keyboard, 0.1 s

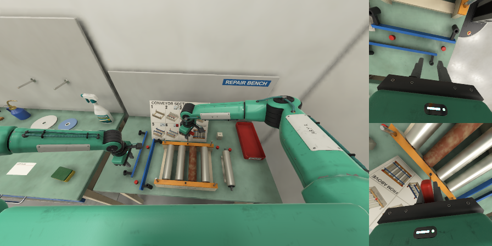R 20 640 441, 0 100 0, -56 0 -83, 15. L -295 641 277, 1 100 0, -7 1 -100, 37. Base. Camera 1673, 0 76 65, 100 0 0

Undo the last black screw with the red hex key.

R> r1 w1 e13 x15
